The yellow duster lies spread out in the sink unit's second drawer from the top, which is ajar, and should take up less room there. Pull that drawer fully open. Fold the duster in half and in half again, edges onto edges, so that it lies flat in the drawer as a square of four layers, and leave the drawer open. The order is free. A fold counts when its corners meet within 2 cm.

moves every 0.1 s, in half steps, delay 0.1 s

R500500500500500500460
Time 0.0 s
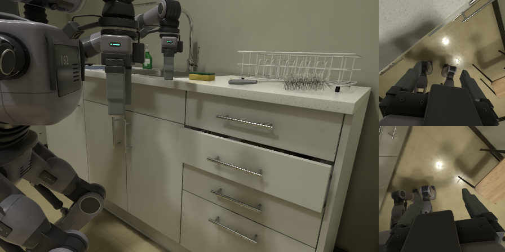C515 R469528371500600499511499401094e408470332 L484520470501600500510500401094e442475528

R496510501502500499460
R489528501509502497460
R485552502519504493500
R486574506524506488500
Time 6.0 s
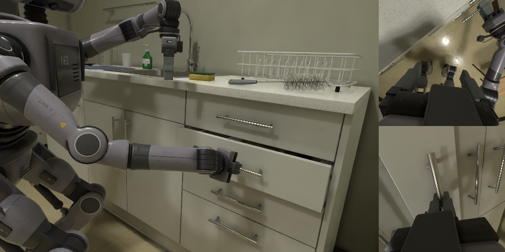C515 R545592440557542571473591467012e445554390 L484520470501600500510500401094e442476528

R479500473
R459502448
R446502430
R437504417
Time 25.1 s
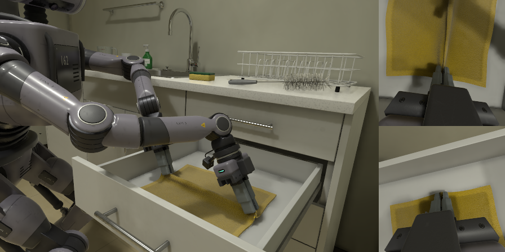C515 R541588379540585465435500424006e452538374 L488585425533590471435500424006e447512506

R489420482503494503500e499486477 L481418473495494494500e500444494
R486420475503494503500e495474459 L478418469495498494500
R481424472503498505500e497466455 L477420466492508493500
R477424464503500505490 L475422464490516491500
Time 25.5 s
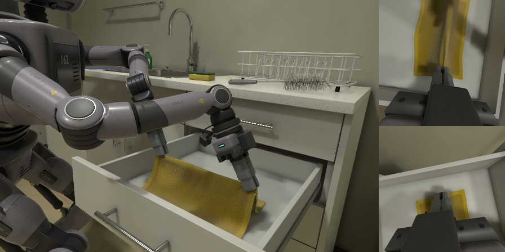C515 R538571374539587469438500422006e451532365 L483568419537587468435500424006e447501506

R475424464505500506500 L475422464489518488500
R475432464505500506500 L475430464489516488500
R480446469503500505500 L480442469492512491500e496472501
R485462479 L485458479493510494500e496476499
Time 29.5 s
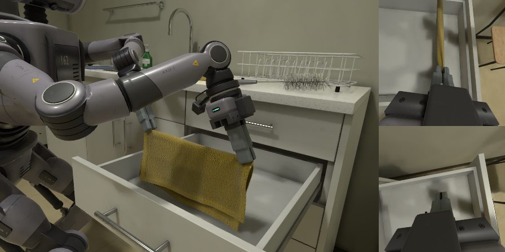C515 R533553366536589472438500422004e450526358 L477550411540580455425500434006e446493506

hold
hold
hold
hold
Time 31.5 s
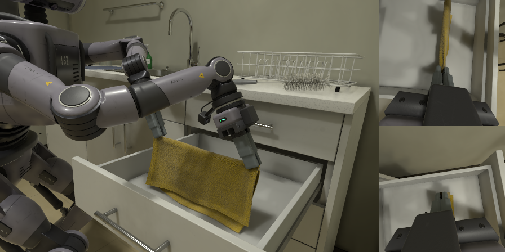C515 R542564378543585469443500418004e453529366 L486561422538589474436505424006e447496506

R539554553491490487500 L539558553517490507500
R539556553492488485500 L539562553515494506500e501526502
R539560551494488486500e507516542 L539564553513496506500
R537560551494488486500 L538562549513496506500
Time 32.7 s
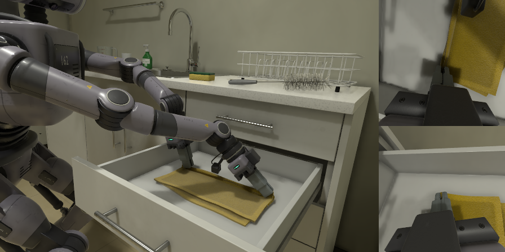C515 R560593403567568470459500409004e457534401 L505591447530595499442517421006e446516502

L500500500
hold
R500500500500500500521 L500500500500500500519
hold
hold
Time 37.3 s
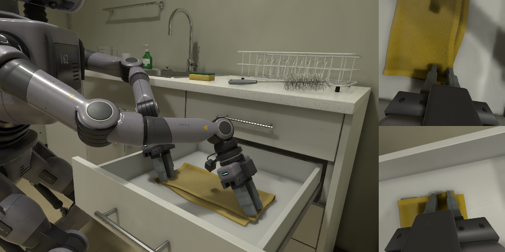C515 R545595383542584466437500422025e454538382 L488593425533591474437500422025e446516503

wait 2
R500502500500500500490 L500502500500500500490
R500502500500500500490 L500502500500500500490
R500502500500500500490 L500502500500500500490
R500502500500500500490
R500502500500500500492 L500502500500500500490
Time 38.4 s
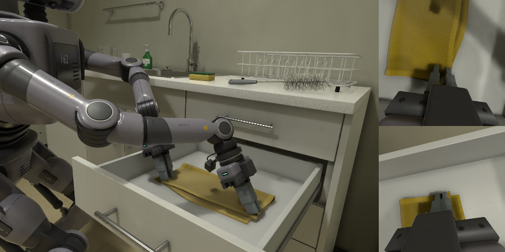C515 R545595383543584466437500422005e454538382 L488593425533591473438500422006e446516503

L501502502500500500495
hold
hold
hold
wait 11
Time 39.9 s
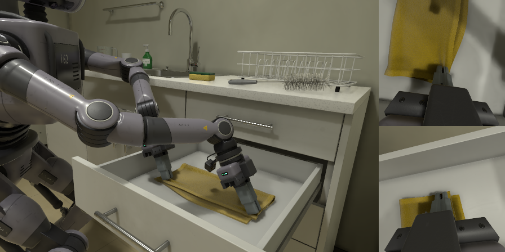C515 R545595383542584466437500422005e454538382 L488593425533591473437500422003e446516503

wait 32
R502498501 L501498502
R505478504 L505478506
R508456509500498500500 L507456510
R513442514 L512442516
R514444517 L517444522e508464521
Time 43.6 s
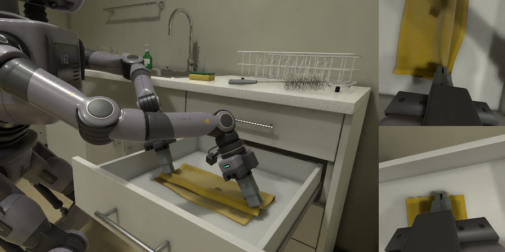C515 R547586385543584466438500422005e455535382 L490583428533591473438500422003e447512507

R517452522e518470516 L520452525e506468523
R515462519 L517462522e505474518
R509478511 L511478512e503486511
hold
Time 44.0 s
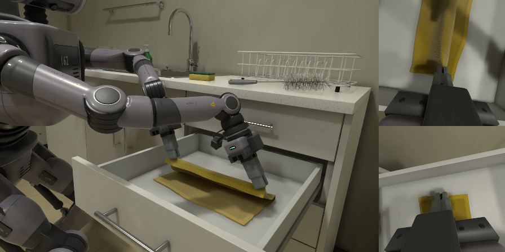C515 R549579389543584466438500422005e458530385 L493577432533591473438500422003e448506510

hold
hold
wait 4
R485508487498504499500 L492506498500504500500
R469514476498508499500 L483512493500508500500
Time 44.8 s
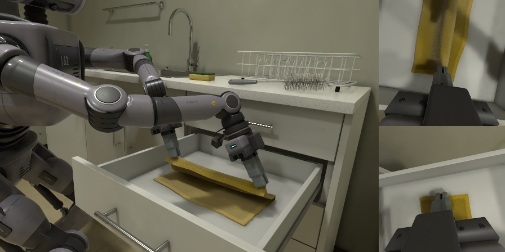C515 R549579389543584466438500422005e457531384 L493577432533591473437500422003e448506511

R463518468499510502500 L480518490500510500500
R467518471500510500500 L481520488500510500500
R473524478500508500500 L483524489500508500500
R480530484500506500500 L485528487500506500500
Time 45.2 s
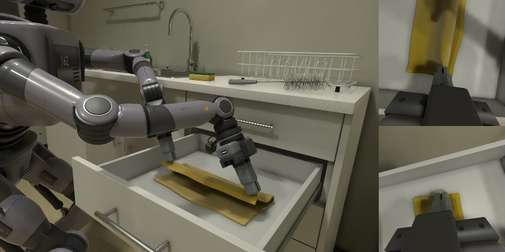C515 R542583383540583463432500426005e453537375 L489581429531591471432500427003e448509510

R488530490500504500500 L488530490500504500500
R494530492500504500500 L492530493
R499528496 L496528499500502500500
R500526500 L499526502
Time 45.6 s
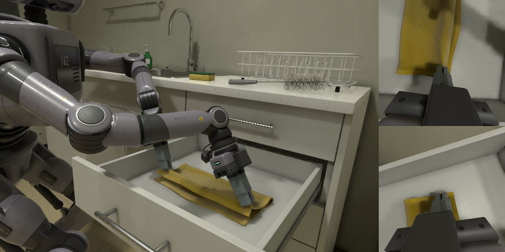C515 R539589380539583461430500429005e452539375 L487587428530591470430500428003e448513509

R501524504 L501524502
R503520505 L501522502
R501512502 L501514502
hold
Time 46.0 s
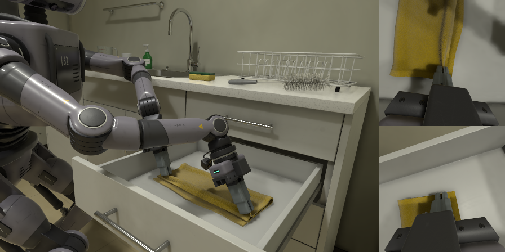C515 R540594381539584461430500429005e452541377 L487592428530591470430499429003e447516508

hold
hold
R500500500500500500524 L500500500502500501525
hold
hold
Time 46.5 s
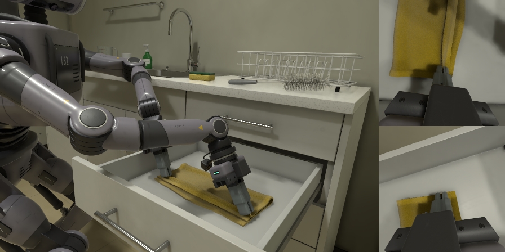C515 R539594381539584461430500429005e452541377 L487592428530591471430500429003e447516508

hold
hold
hold
hold
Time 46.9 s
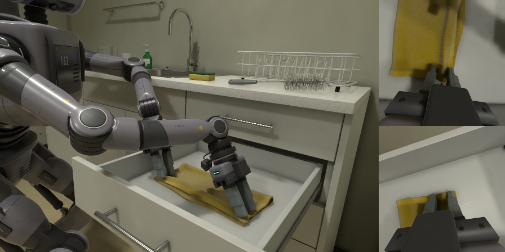C515 R540594381539584461430500429029e452541377 L487592428530591471430500429028e447516508

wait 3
R499490502 L504490495
R494468505 L506468485e499478489
R488450511499496502500 L504440480501496498500
R480446517500488506500 L499416483504490495500
R477456522499478510500 L490402491506486493500
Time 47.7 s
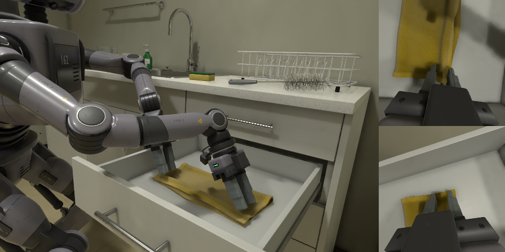C515 R538587383539584462432499427029e451539374 L488583425531591472432501427028e447508505

R475472522499472512500 L480396503509482492500e497422497
R474486526500468513500 L466398515506488493500e495418515
R476490526500466515500 L455406526497502495500e497426545
R476490526498466514500 L448414537493512496500e497440574
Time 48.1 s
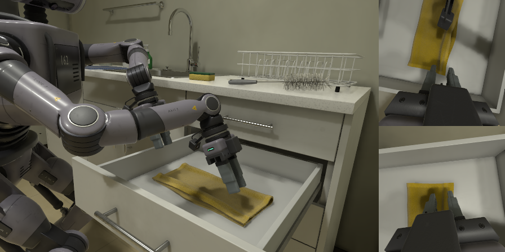C515 R533581388539587471449494414029e450538369 L482561427538590479439508421028e447492510

R473492528500466515500 L441418543491516495500e492448583
R472494525500466515500e497492482 L438422546490518497500e487454586
R474492526500466515500 L438422546490518497500e481458584
R475492528499466512500 L438424546490516497500e476462581
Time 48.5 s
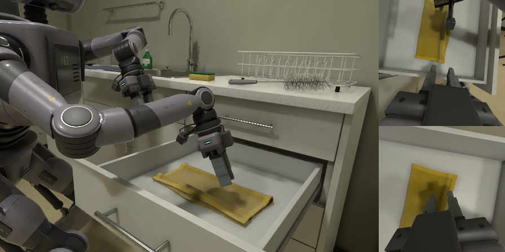C515 R527579394536591480473489404029e449537365 L470544436538587468430504428028e444482527

R473494528498466514500 L438424546492516498500
R473496528500466515500 L441426545492516498500
R473496529500468515500 L446434541492516498500
R470498533500468515500 L457448533494512498500
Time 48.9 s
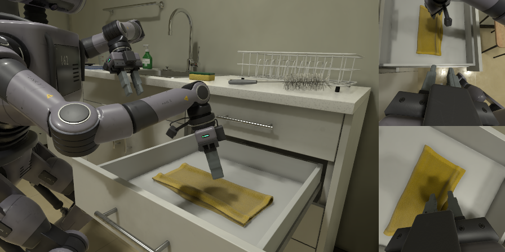C515 R522578400530595488499488401029e449536364 L457528446536584459423502436028e438476543

R468498538500466515500 L470462523496508501500
R468500538498466514500 L484480512496506501500
R468502538498466514500
R469502541500466513500 L499500502500500500500
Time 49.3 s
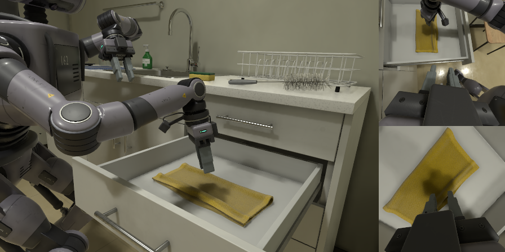C515 R515577408522597494525488404029e450536366 L452521450534582454419500441028e435475549

R469504541500468513500 L501500498
R469506541500468515500
R467506540498466514500
R467506540498466514500
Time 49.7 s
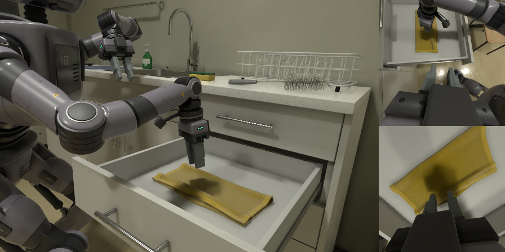C515 R507578418512599499552493415029e451537369 L452521450534582454419501441028e435475548

R469504541500466515500
R470504537500468515500
R473504534499472510500
R481502523500480508500
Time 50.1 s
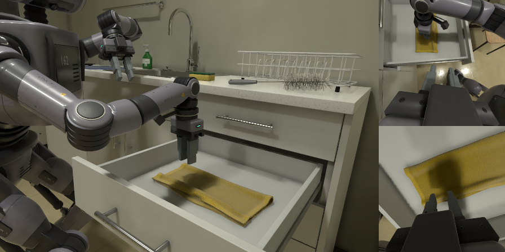C515 R502579425503600500569498428029e453537374 L452521450534582454419501441028e435475548

R487502515500488506500
R494502507499494502500
R497500503500498500500
R499500502
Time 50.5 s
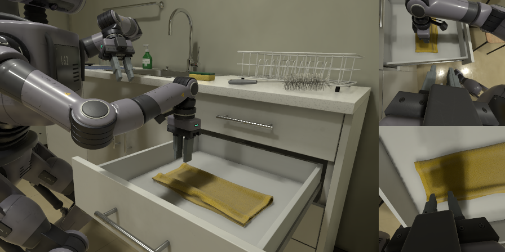C515 R499580428500600500575500434029e453537376 L452521450534582454419501441028e435475548

hold
hold
R491514503
R474536509
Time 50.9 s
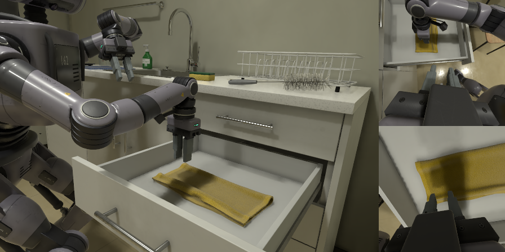C515 R498580429500600500575500434029e453537376 L452521450534582454419501441028e435475548

R464554515
R464556515
R471550512
R486540504
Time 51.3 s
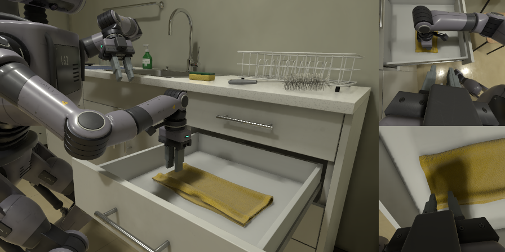C515 R491592432500600500575500434029e449544375 L452521450534582454419501441028e435475548

R498528501
R502516501
R500508500
R500506500
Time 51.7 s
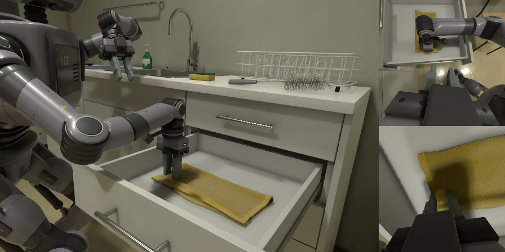C515 R491596432500600500575500434029e448545375 L452521450534582454419501441028e435475548

R500508500
hold
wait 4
R500506500500500500490
R500506500500500500490
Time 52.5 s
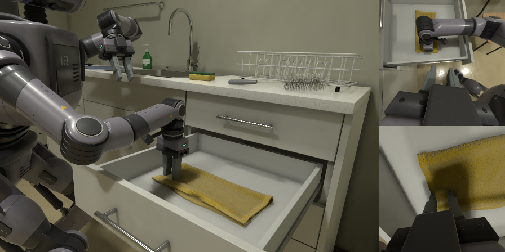C515 R491596432500600500575500434029e448546375 L452521450534582454419501441028e435475548

R500506500500500500490
R500506500500500500491
R500506500500500500491
R498506499499500502495
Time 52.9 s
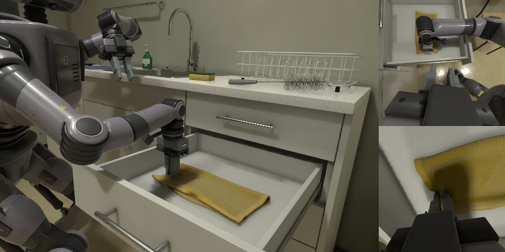C515 R491596432500600500575500433011e448546375 L452521450534582454419501441028e435475548

R498506499499500502495
R500506500500500500495
hold
R498506499
hold
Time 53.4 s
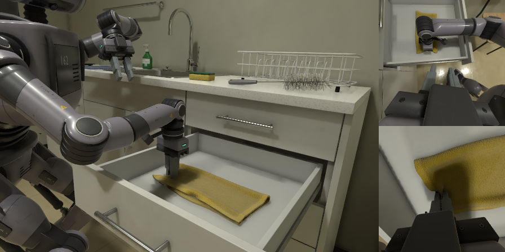C515 R491596432500600500575500433007e448546375 L452521450534582454419501441028e435475548

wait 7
R504494495
R510474488
R520452481
R528436475
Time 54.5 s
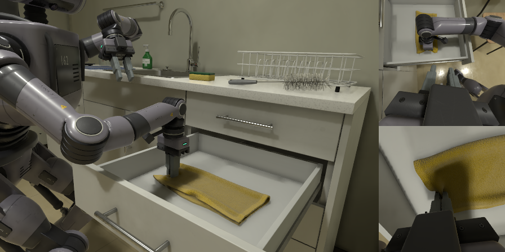C515 R492593430500600500575500433007e449543374 L452521450534582454419501441028e435475548

R537436467498500499500
R543444460496500499500
R551452455497500497500
R556462450497500497500
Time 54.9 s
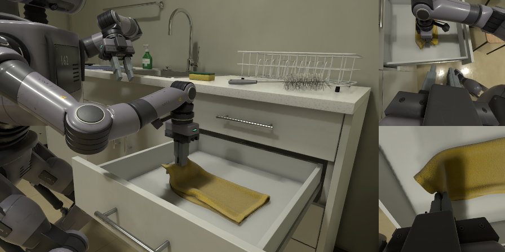C515 R501580423501600499575499433006e453536372 L452521450534582454419501441028e435475548

R559472449495500496500
R561482447495500494500
R563494448496500493500
R564508444494500492500
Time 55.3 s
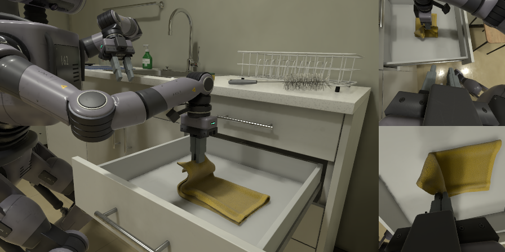C515 R514575411504600496575495434006e455530372 L452521450534582454419501441028e435475548

R561520447492500491500
R561528449492502491500
R558540452494500492500
R554550458496500493500
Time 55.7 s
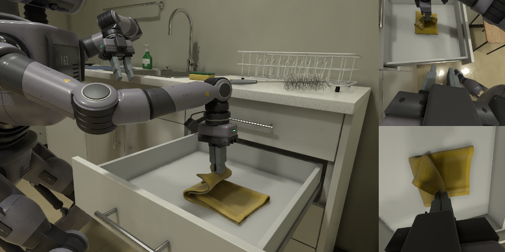C515 R527579400509599491574487434006e457528376 L452521450534582454419501441028e435475548

R544550465495500494500
R535544475497500495500
R521532485
R510514495499500498500
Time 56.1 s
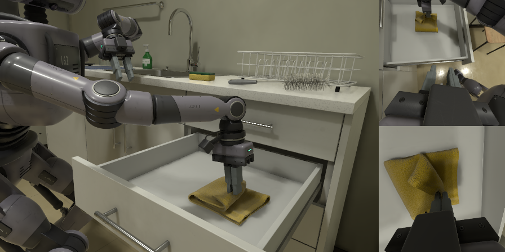C515 R535589392512599489574484434006e459527384 L452521450534582454419501441028e435475548

hold
hold
hold
hold
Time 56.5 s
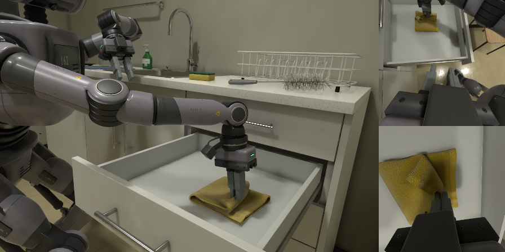C515 R535590392513599488574483434006e459527384 L452521450534582454419501441028e435475548

hold
hold
R500500500500500500522
hold
hold
R500500500
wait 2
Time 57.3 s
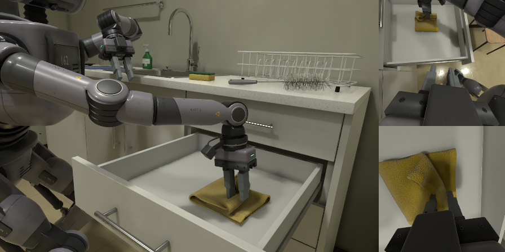C515 R535590392513599488574483434028e459527384 L452521450534582454419501441028e435475548

hold
hold
hold
hold
R500494500
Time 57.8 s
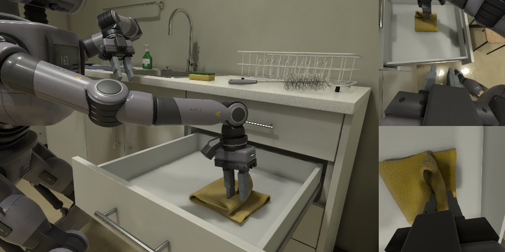C515 R535590392513598488574483434028e459527384 L452521450534582454419501441028e435475548

R501472498
R500450500
R495436503
R489430509
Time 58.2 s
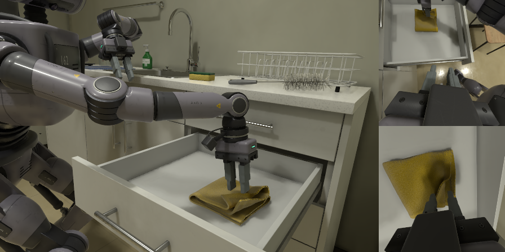C515 R535579392513598488573483434028e459525381 L452521450534582454419501441028e435475548

R475424522e499480468
R463420533501500502500e496480470
R455420539e499480477
R454420543501500502500
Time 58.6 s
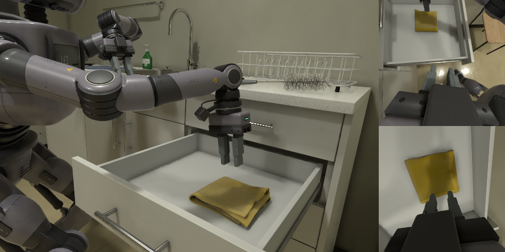C515 R528562400512599489574484434028e458520375 L452521450534582454419500441028e435475548

R457426541501500502500
R462436537
R474456526501500502500
R485474516e502486501
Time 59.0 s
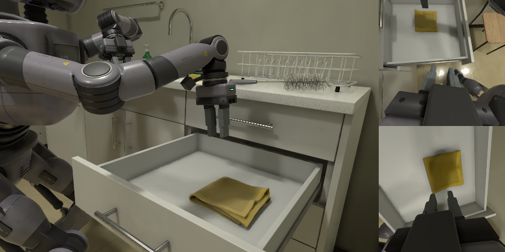C515 R521551406511599490574485434028e459517374 L452521450534582454419500441028e435475548

R494488507e499488496
hold
hold
hold
R509518492504500499500
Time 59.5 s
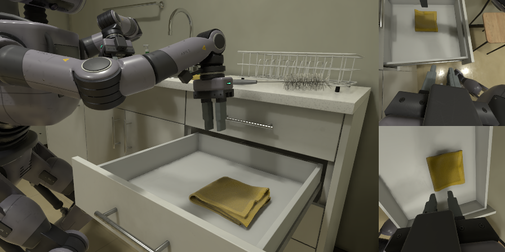C515 R521549407511599490574486434028e459516373 L452521450534582454419501441028e435475548

R520536483511500497500
R530556469518498495500
R535568465521498494500
R539576459523498492500
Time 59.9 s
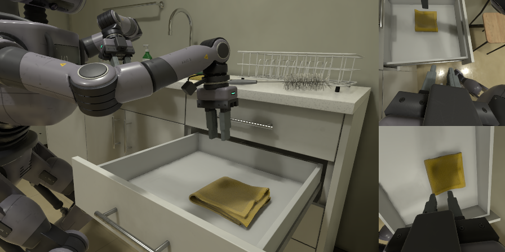C515 R525558403514599500574490433028e456521369 L452521450534582454419501441028e435475548

R543578460525498493500
R543574460525498493500
R540574462523498492500
R534570468517498492500
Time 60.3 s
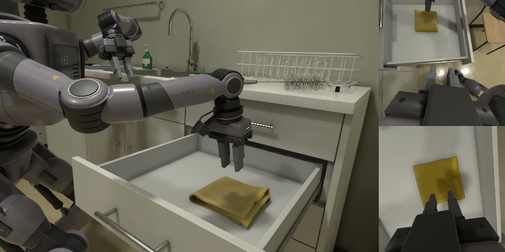C515 R534576392519596519574498433028e454527367 L452521450534582454419501441028e435475548

R525562478512500495500
R518552489507500498500
R512550493
R507538498
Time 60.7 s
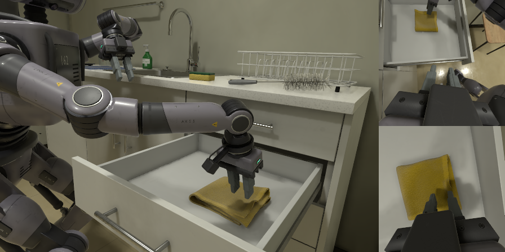C515 R538588389521595525574501433028e456529373 L452521450534582454419501441028e435475548

R502526499
R502518501
R500516500
R500510500501500498497
